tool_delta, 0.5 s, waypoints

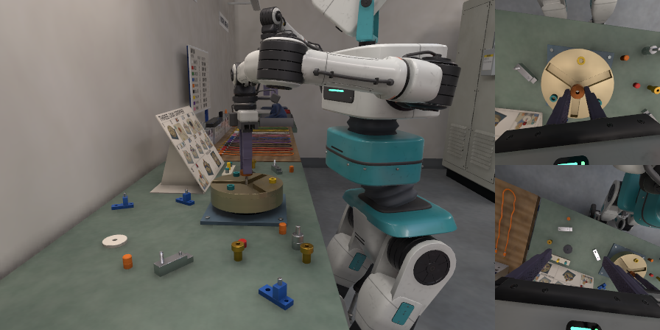R 83 49 1265, 0 100 0, 14 0 -99, 128. L -7 244 936, 0 100 -1, 18 -1 -98, 35. Base. Camera 1192, 0 24 97, 100 1 0

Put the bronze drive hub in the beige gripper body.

L500500512500500500465 B500500500
